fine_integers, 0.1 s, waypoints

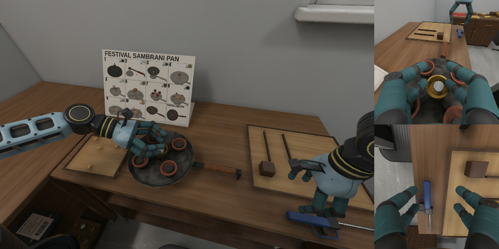R 334 -247 105, 0 0 -100, 100 4 0, 66, tips 19 -41 132, 19 41 131, -19 41 131, -19 -41 131. L 393 160 126, 16 -89 -42, -98 -18 0, 31, tips 19 24 131, 19 -24 131, -19 -24 131, -19 24 131. Base. Head 12 45. Camera 132 17 492, 69 15 -71, 21 -98 0
33372,-24681,10496,21713,22669,42,6555,1861,-4065,13151,1857,4110,13072,-1857,4114,13118,-1857,-4146,13111,39317,16011,12565,16825,-14059,10692,3095,1860,2361,13111,1857,-2354,13085,-1857,-2421,13130,-1857,2380,13117,0,0,0,2101,7838

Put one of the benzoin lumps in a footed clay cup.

33384,-24663,10492,21822,22662,29,6579,1861,-4078,13152,1857,4133,13073,-1857,4188,13112,-1857,-4215,13103,39292,16107,13313,16825,-14060,10691,3066,1860,2409,13107,1857,-2303,13096,-1857,-2486,13051,-1857,2337,13044,-5,5,2,2165,7841
